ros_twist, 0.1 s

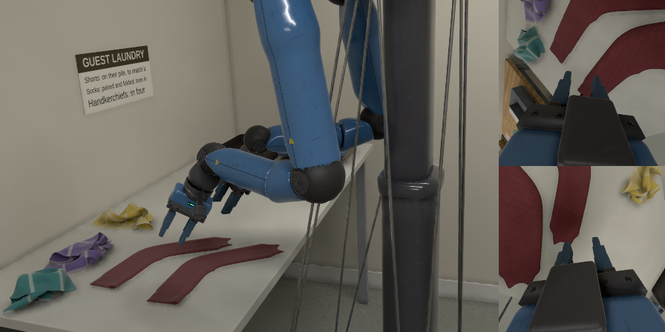R 405 -81 117, 55 2 -83, 76 -42 50, 40. L 409 153 121, 53 13 -84, -72 -44 -53, 40. Base. Camera -318 1105 601, 45 -85 -27, -89 -45 -8

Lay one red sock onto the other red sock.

right_twist: {linear: {x: -0.003, y: 0.014, z: -0.013}, angular: {x: 0.30, y: 0.19, z: -0.63}}
right_gripper: {position: 0.040}
left_twist: {linear: {x: 0.052, y: 0.038, z: -0.009}, angular: {x: -0.25, y: 0.14, z: 0.27}}
left_gripper: {position: 0.040}
cmd_vel: {linear: {x: 0.000, y: 0.000}, angular: {z: 0.00}}
